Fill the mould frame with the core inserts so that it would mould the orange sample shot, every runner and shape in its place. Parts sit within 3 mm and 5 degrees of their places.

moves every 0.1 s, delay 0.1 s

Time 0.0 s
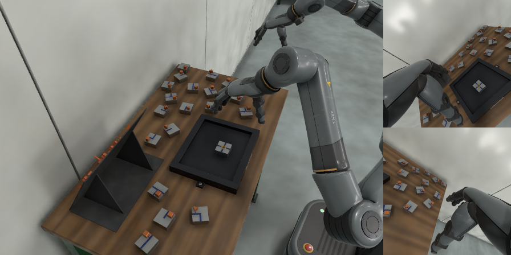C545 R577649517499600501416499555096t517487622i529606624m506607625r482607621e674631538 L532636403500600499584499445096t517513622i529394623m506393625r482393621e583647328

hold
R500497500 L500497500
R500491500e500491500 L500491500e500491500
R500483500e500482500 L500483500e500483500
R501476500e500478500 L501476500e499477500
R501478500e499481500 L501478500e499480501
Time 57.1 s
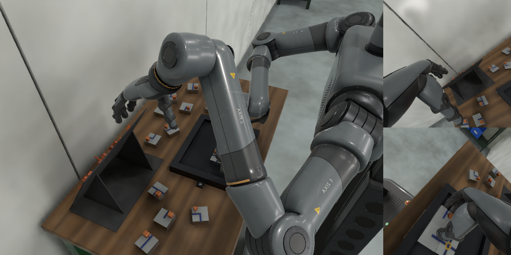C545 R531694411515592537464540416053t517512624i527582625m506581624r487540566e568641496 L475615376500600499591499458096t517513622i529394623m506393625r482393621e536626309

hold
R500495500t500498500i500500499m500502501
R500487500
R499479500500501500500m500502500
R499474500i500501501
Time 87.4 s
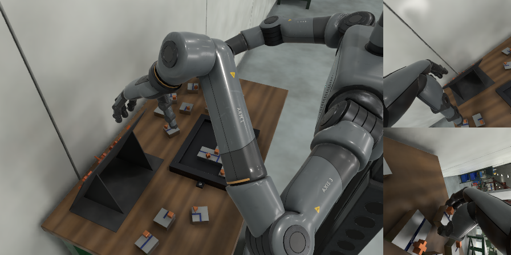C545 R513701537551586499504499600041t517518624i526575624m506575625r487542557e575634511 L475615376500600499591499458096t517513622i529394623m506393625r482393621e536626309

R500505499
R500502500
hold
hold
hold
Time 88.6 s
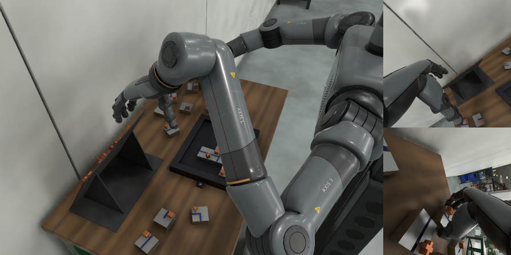C545 R512700536551586499504500600047t516515624i526578625m506578625r487542557e575633512 L475615376500600499591499458096t517513622i529394623m506393625r482393621e536626309

R489473498489500510500t500494500i501507500m500505500r500499505
R485476498484498515500t500497500i500503500r500499505
R484482498479495518500i500499500r500499505e521488522
R485484499477490518500t501501500r500499505e525489522
R489485501478485517500
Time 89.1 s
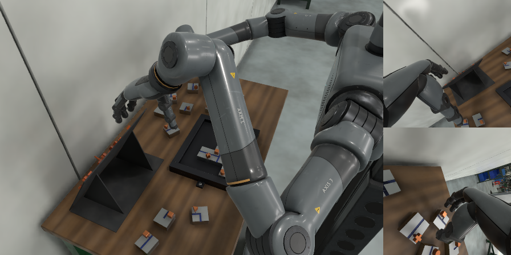C545 R505689535530592476495527596058t516509624i527584625m506583625r487540564e584627522 L475615376500600499591499458096t517513622i529394623m506393625r482393621e536626309

R496489503481479514500
R502492504485474511500t500501500
R507495504491470509500
R511497504497468508500
R515500503502467509500
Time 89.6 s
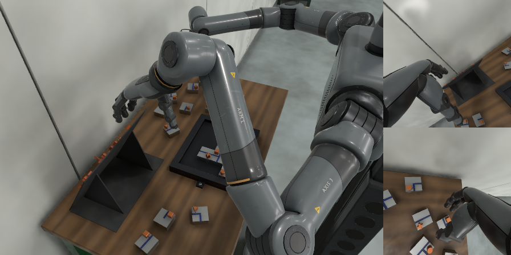C545 R505684536527589464448545572057t517510624i527583625m506583625r487540567e598626530 L475615376500600499591499458096t517513622i529394623m506393625r482393621e536626309

R516501502506467511500
R515503500508468513500
R513503499509469515500e538494510
R511505498508472516500
R510507497507474517500
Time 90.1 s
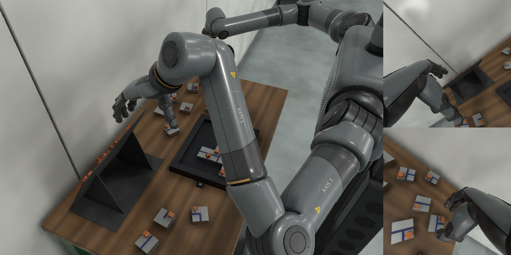C545 R512685538519598491407520532057t517510624i527583625m506583625r487540567e617624536 L475615376500600499591499458096t517513622i529394623m506393625r482393621e536626309

R507513497505480515500
R505517498502487511500
R502517498501493506500
R501513500500497502500
R500508500
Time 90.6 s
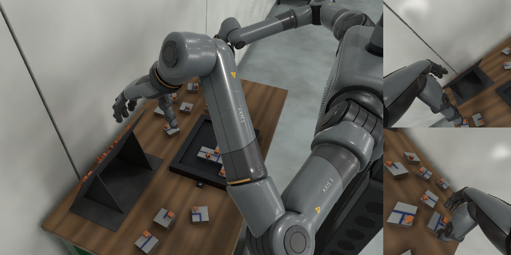C545 R514692537500600501400500506057t517510624i527583625m506583625r487540567e626626536 L475615376500600499591499458096t517513622i529394623m506393625r482393621e536626309

hold
hold
hold
R501510501
R501519501500499501500
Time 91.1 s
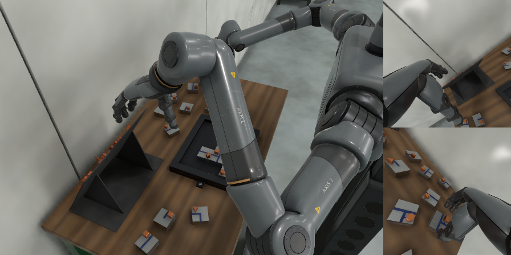C545 R514695537500600500400500505057t517510624i527583625m506583625r487540567e625627536 L475615376500600499591499458096t517513622i529394623m506393625r482393621e536626309

R501520501
R500514501
R500508500
hold
hold
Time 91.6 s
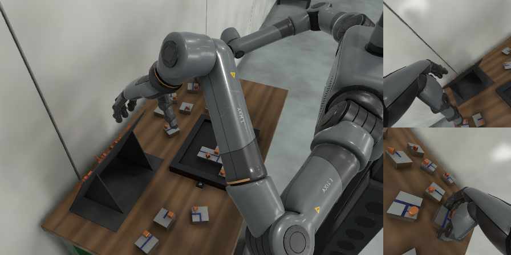C545 R514702537499600500400499504057t517510624i527583625m506583625r487540567e625631535 L475615376500600499591499458096t517513622i529394623m506393625r482393621e536626309

hold
Rt500505500i500495500m500494500
hold
Rt500505500i500495500m500494500
Rt500504500i500495500m500494499
Rt500504500i500495500m500497500
Rt500499500i500499500m500499500
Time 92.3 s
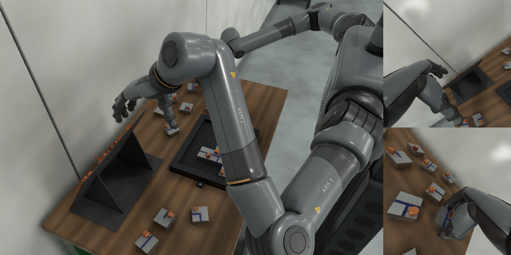C545 R514702537499600500400499504046t517515624i526577625m506577625r487540567e625631535 L475615376500600499591499458096t517513622i529394623m506393625r482393621e536626309

Rt501515498i500494499m500492498r500500499
R501500500t502530492i499486497m500485495r500500497
Rt504541486i498480495m500480492
Rt504539487m500480493r500500497
Rt504540486i498478495m500478492r500500497
Rr500500497
R500499500r500500497
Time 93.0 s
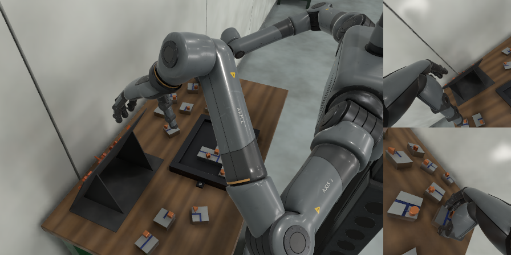C545 R514702537499600500400499504041t517518623i526576624m506576625r487540562e625631535 L475615376500600499591499458096t517513622i529394623m506393625r482393621e536626309

R500498500
R500492499r500501497
R501483497
R500472488500501500500
R499462476500503500500r500501499
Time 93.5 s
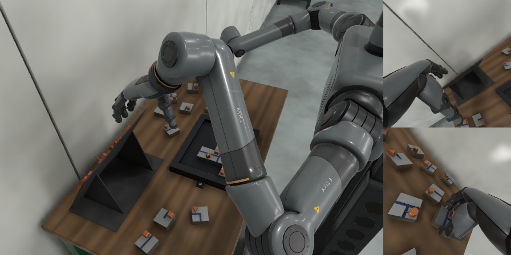C545 R514698536499600500400499505041t516518624i526575625m506576625r487541558e626628536 L475615377501600499591499458096t517513622i529394623m506393625r482393621e536626309

R498464460500504500500
R497475447500505500500e495500500
R497488437500507500500t506540486r500501499e487512497
R496494435500507500500e481521494
R497496433500507500500e474524491
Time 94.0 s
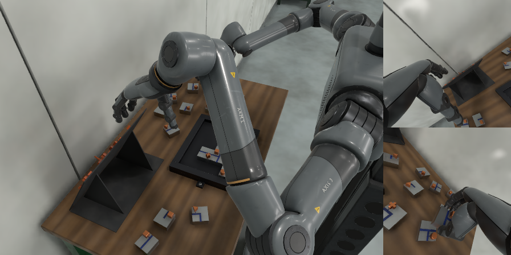C545 R513685510499600500401499515041t516518624i526575625m506575625r487542557e622631535 L475615376500600499591499458096t517513622i529394623m506393625r482393621e536626309

R497496433500507500500e468525488
R497498431500507500500e462527483
R497499431500507500500e459528478
R497498432500507500500e456525473
R497498434500506500500e455521469
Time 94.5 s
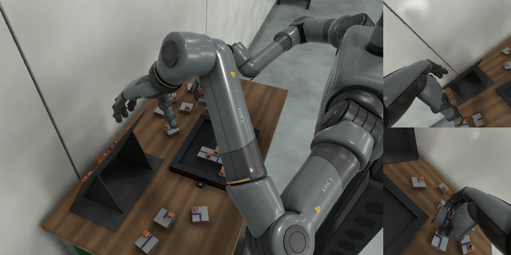C545 R512685474499600501404499528041t517518624i526575625m506575625r486543556e602645525 L475615376500600499591499458096t517513622i529394623m506393625r482393621e536626309

R497498434500506500500e455518464
R499498435499506500500e458516460
R499498443499506500500e464512461
R499501456500504500500e473508467
R499503472500502500500e484505477
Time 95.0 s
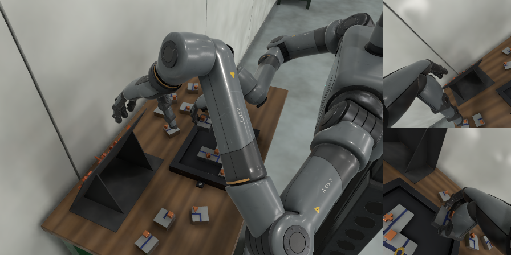C545 R511684441499600500408499539041t517518624i526575625m506575625r486543556e582653505 L475615376500600499591499458096t517513622i529394623m506393625r482393621e536626309

R500507487500501500500e494504489
R500506497e499502496
R500503500e500500500
hold
hold
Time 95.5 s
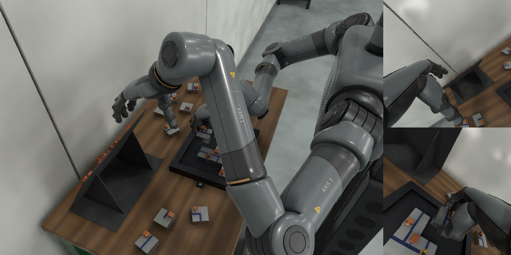C545 R510687436499600501409499540041t517518624i526575625m506575625r486543556e580654502 L475615376500600499591499458096t517513622i529394623m506393625r482393621e536626309

hold
R501501501499500500500
R502506501498500500500
R502511500
R501515500
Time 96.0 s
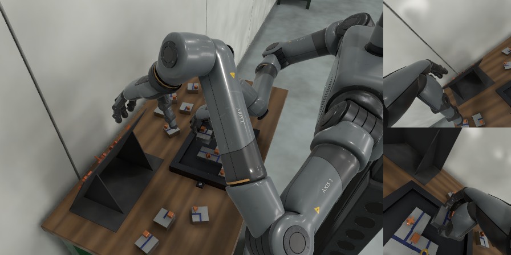C545 R511689436499600499408500540041t517518624i526575625m506575625r486543556e582655503 L475615376500600499591499458096t517513622i529394623m506393625r482393621e536626309

R500515500
R500515500
R500511499
R500507499
hold
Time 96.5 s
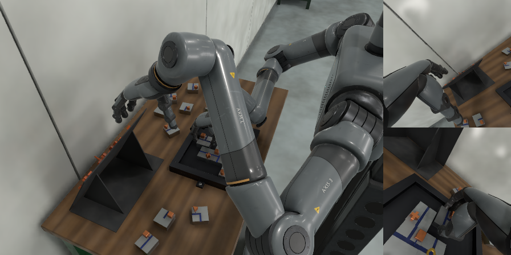C545 R510697436499600499408500540041t517518624i526575625m506575625r486543556e583658502 L475615376500600499591499458096t517513622i529394623m506393625r482393621e536626309

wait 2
R500500499t503532491i499484496m500484495
Rt501511498i500494499m500494499
Rt500499500i500501500m500501500
R500499500499499498500t500499500i500501500m500501500
R498497501496500489500t500499500i500502500m500502500
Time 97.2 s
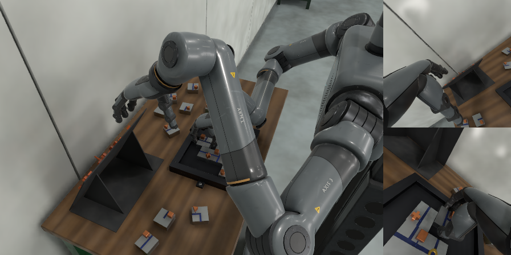C545 R510698435500600499408501540046t517515624i526577625m506577625r486543556e583658502 L475615376500600499591499458096t517513622i529394623m506393625r482393621e536626309

R497494502492500480500t500499500i500502500m500502500e490493495
R497492501490500476500t500494500i500505500m500505500r500499502e486491493
R499492500491500477500t500495500i500505500m500505500r500499505
R506494497494499485500t500497500r500499505
R514496494497499493500t500501500r500499506
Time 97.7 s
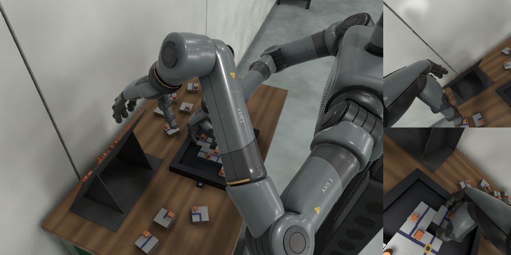C545 R511694435535592485415538537057t517511624i527584625m506584625r487541561e578655498 L475615376501600499591499458096t517513622i529394623m506393625r482393621e536626309

R517498492r500499505
R515500494r500499504
Rm500499499
R503501499r500500501
Ri500497500m500496499r500500501
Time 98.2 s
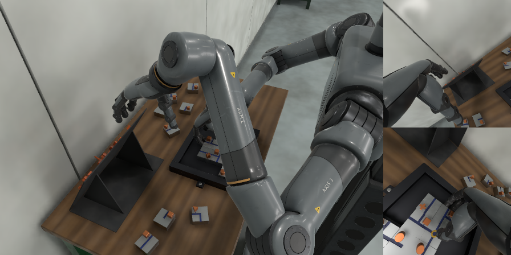C545 R516694433537592484416540536058t517512624i527586625m506586624r487540566e579656498 L475615376500600499591499458096t517513622i529394623m506393625r482393621e536626309

Ri500496500
R502499499t500499500m500496500
R501491501i500495500
R499482504501499501500m500495500
R493476514501497502500t500499500i499494500m500495500
R485476526502495504500i500499500m500499500
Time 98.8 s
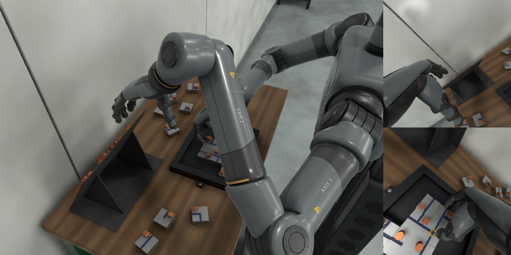C545 R515689434536592485415539535054t517511624i527581625m506582624r487540567e579654500 L475615376500600499591499458096t517513622i529394623m506393625r482393621e536626309

R478485538502493506500i500502500m500502500
R474495547502491507500
R471501553502490508500
R471502555503489509500e515487525
R472502556502489510500e517488524
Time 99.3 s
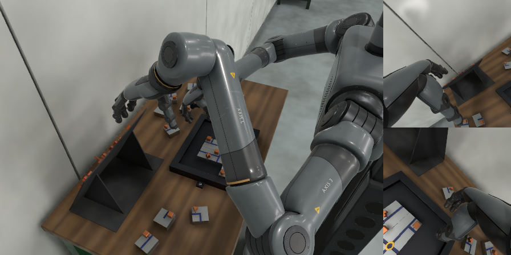C545 R502684457526596494406527523056t517511624i527583625m506583624r487540567e584647512 L475615376500600499591499458096t517513622i529394623m506393625r482393621e536626309

R472503557502489510500e517491520
R472504557501489510500e515493516
R471503556501489510500e512493513
R472504553500489510500e508494509
R473505550500490510500e504494506
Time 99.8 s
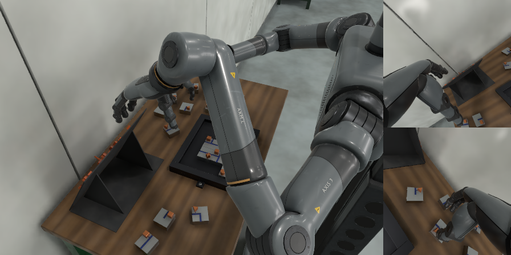C545 R486686487510600500401510503056t517511624i527583625m506583624r487540567e590643520 L475615376500600499591499458096t517513622i529394623m506393625r482393621e536626309

R479511541500492508500e502498502
R486516529500494506500
R492518516
R496514507
R499508502
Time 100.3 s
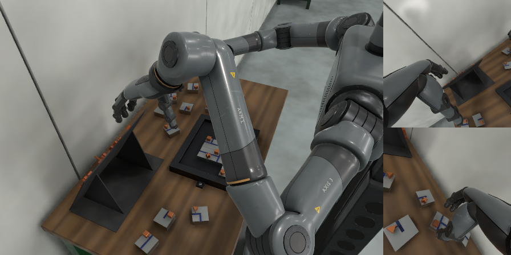C545 R477692504500600500400500491056t517511624i527583625m506583624r487540567e590643519 L475615376500600499591499458096t517513622i529394623m506393625r482393621e536626309

hold
hold
hold
R500511500
R500521500
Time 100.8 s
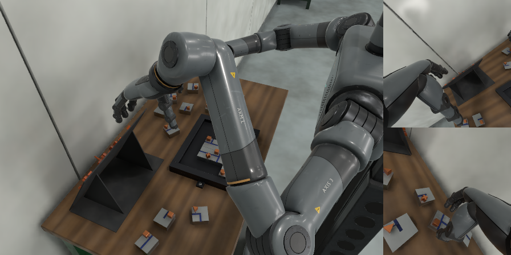C545 R477694504499600500400499492056t517511624i527583625m506583624r487540567e590644519 L475615376500600499591499458096t517513622i529394623m506393625r482393621e536626309

R500521500
R500514500
R500507500
hold
hold
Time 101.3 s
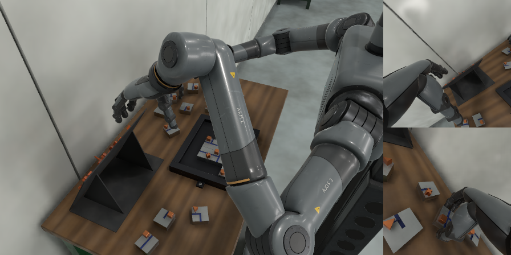C545 R477702504499600500400499492056t517511624i527583625m506583624r487540567e590647517 L475615376500600499591499458096t517513622i529394623m506393625r482393621e536626309

Rt500503500i500497500m500497500
Rt500505500i500495500m500495500
Rt500505500
Rt500504500i500495500m500495500
Rt500504500i500500501m500500501
Rt500504500i500501500m500501500
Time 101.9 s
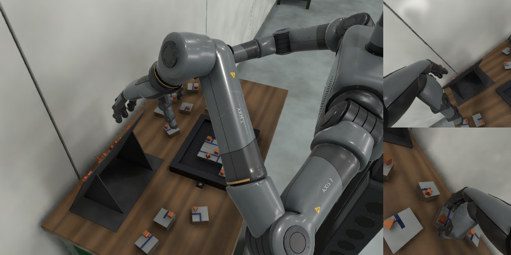C545 R477702504499600500400499492046t517516624i526579625m506579625r487540567e590647517 L475615376500600499591499458096t517513622i529394623m506393625r482393621e536626309

Rt501507499i500496499m500496499
Rt502522495i499487498m500488497r500500498
Rt503535489i498480496m500481494r500500497
Rt504539487i498479496m500480494
Rt504540486i498478495m500479494r500500497
Rr500500497
R499499501m500479493r500500497
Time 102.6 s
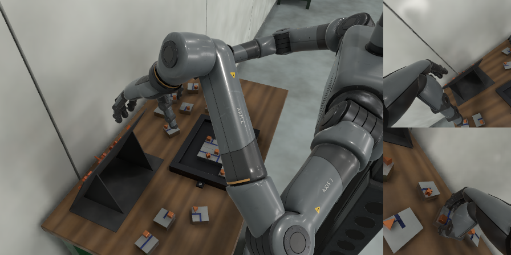C545 R477702504499600500400499492041t516519624i526576625m506577624r487540563e590647517 L475615376500600499591499458096t517513622i529394623m506393625r482393621e536626309

R499498501r500500497
R500496501
R501489500t505540485r500501497
R501480497
R504468486500502501500
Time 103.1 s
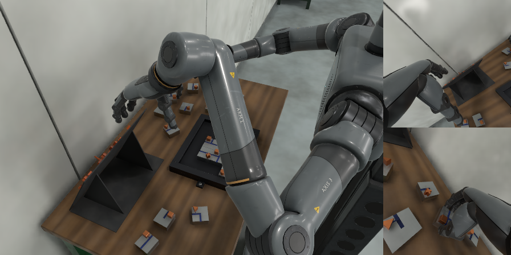C545 R477700505500600500400500492041t516519624i526576625m506577625r487541558e590645518 L475615376501600499591499458096t517513622i529394623m506393625r482393621e536626309

R507462474500504500500r500501499
R512467461500505500500
R516476452500507500500
R519489444500508500500e499509494
R519496442500508500500e495511489
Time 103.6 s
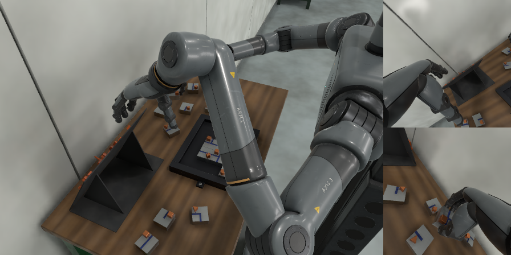C545 R483685486499600500400499501041t516519624i526576625m506577625r487542557e591647518 L475615376501600499591499458096t517513622i529394623m506393625r482393621e536626309

R520500440500508499500e491514484
R520499441500509499500e488515480
R522498440500509500500e487515478
R522498442500509500500e486513475
R523498440500508499500e483512470
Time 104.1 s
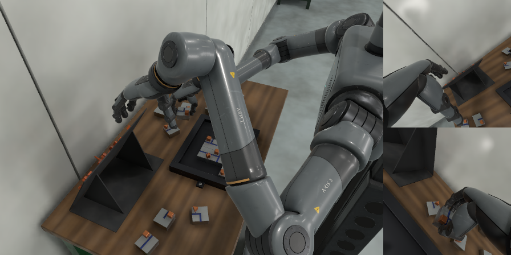C545 R494685455499600501402499518041t516519624i526576625m506577625r487542557e585654507 L475615376501600499591499458096t517513622i529394623m506393625r482393621e536626309

R522498440500508499500e481511466
R522498440500509500500e481510462
R521498441500509500500e481507460
R520498444500508500500e476495465
R518498450500507499500e473483472
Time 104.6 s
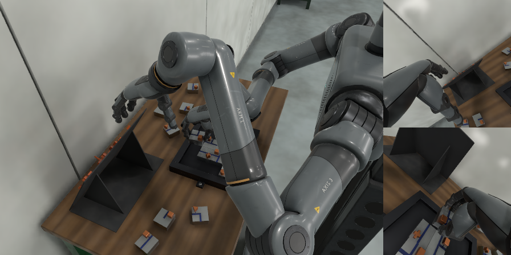C545 R506685423499600500406499534041t516519624i526576625m506577625r487542557e575658488 L475615376500600499591499458096t517513622i529394623m506393625r482393621e536626309

R514500462500505499500e477481479
R511503474500504500500e485486485
R506506487e493493492
R502506495
hold
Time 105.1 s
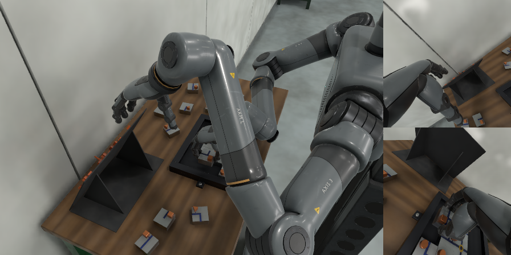C545 R511687408499600501409499541041t516519624i526576625m506577625r487542557e568652481 L475615376500600499591499458096t517513622i529394623m506393625r482393621e536626309

R500500500
hold
hold
hold
R501500500
R500502500500501500500
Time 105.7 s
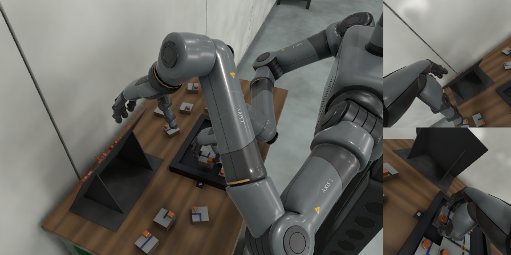C545 R511688407500600501409499541041t516519624i526576625m506577625r487542557e568652481 L475615376500600499591499458096t517513622i529394623m506393625r482393621e536626309

R500504500
R500504499
R501504500
R501504500
R501505501
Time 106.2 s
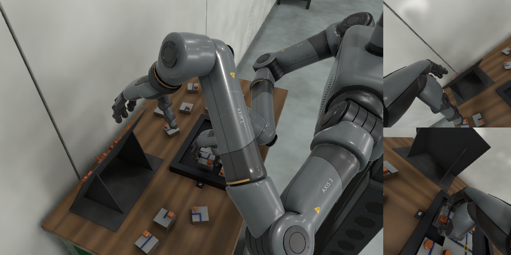C545 R511690407500600501409499542041t516519624i526576625m506577625r487542557e569653480 L475615376500600499591499458096t517513622i529394623m506393625r482393621e536626309

R500505500
R500504501t506540485r500501499
R501503501
R501504502
R501504501
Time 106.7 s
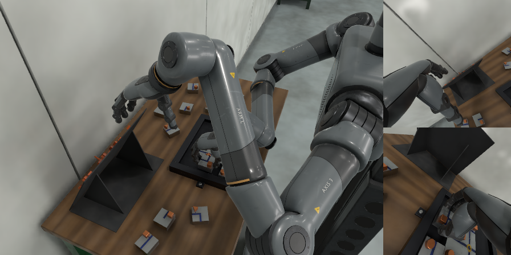C545 R511694408500600501409499542041t517519624i526576625m506576625r486543556e569654481 L475615376500600499591499458096t517513622i529394623m506393625r482393621e536626309

R501504501
R501504500
R501505500
R501505500
R500504501
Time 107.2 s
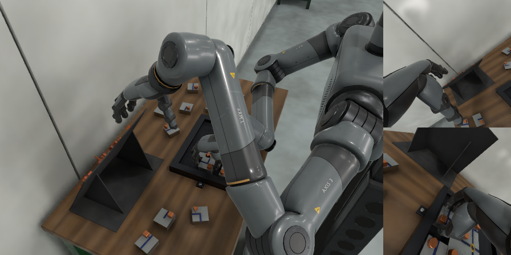C545 R512697408500600501409499542041t517519624i526576625m506576625r486543556e570655480 L475615376500600499591499458096t517513622i529394623m506393625r482393621e536626309

R500503501
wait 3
R501501500t503525494i499487498m500487497
R501500500t500504500i500498500m500498500
Rt500499500i500501500m500501500
R500499500499500498500t500499500i500501500m500501500
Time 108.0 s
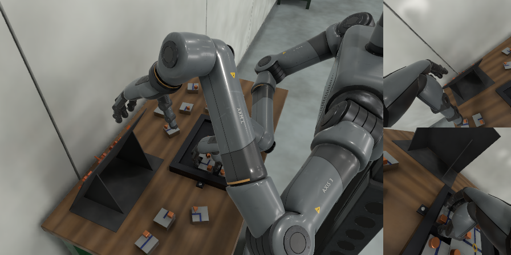C545 R511698408499600501409499542044t517518624i526577625m506577625r486543556e570655480 L475615376500600499591499458096t517513622i529394623m506393625r482393621e536626309

R498497501495500489500t500499500i500502500m500502500e498497500
R496494502491500480500t500498500i500502500m500502500
R496493502489500476500t500492500i501506500m500506500r500499503e492489501
R499493501489500477500t500494500i500504500m500504500r500498506e488481505
R507493498493500486500t500497500r500498507e490482508
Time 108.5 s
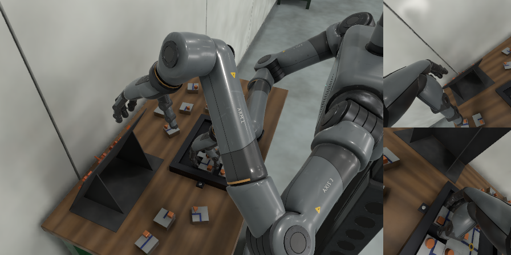C545 R511696408528595488413531540054t516512624i527583625m506583625r487542558e567651481 L475615376500600499591499458096t517513622i529394623m506393625r482393621e536626309

R515496495497500495500t500501500i500499500m500499500r500499506e495487509
R517498495499500499500r500499505e497491507
R514499496e498494505
R508500498t500501500i500498500m500498499e499498502
Re499499500
